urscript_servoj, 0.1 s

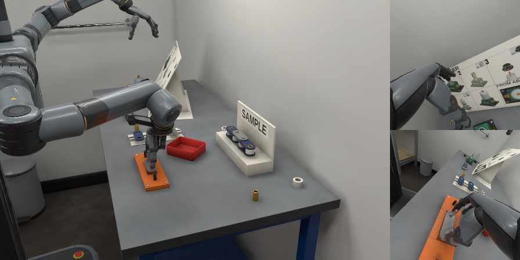R joints -8 83 5 117 114 -76 -52, 407 -346 46, -15 -3 -99, 25 97 -7, 36, tips 16 11 124, 27 82 125, 6 45 63, -14 43 56. L joints 84 88 -57 92 -91 76 -154, 592 282 321, 1 0 -100, -100 0 -1, 96, tips 17 13 122, 29 -106 123, 6 -107 125, -18 -107 121. Torso joints 645. Base. Camera 140 -1280 560, 37 84 -40, 91 -41 -2
servoj([-0.1362, 1.4489, 0.0874, 2.0502, 1.9840, -1.3231, -0.9041]) # right
rq_move(159) # right
set_thumb([0.016, 0.011, 0.124]) # right
set_index([0.027, 0.082, 0.125]) # right
set_middle([0.006, 0.045, 0.063]) # right
set_ring([-0.014, 0.043, 0.056]) # right
servoj([1.4574, 1.5385, -0.9951, 1.5976, -1.5810, 1.3282, -2.6954]) # left
rq_move(0) # left
set_thumb([0.017, 0.013, 0.122]) # left
set_index([0.029, -0.106, 0.123]) # left
set_middle([0.006, -0.107, 0.125]) # left
set_ring([-0.018, -0.107, 0.121]) # left
set_torso([0.645])
set_base([0.000, 0.000, 0.0000])

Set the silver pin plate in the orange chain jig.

servoj([-0.1273, 1.4424, 0.0720, 2.0426, 1.9823, -1.3276, -0.9144]) # right
rq_move(198) # right
set_thumb([0.018, 0.021, 0.123]) # right
set_index([0.026, 0.071, 0.124]) # right
set_middle([0.006, 0.045, 0.064]) # right
set_ring([-0.013, 0.043, 0.056]) # right
servoj([1.4567, 1.5408, -0.9946, 1.5993, -1.5798, 1.3275, -2.6957]) # left
set_base([0.000, 0.000, 0.0004])
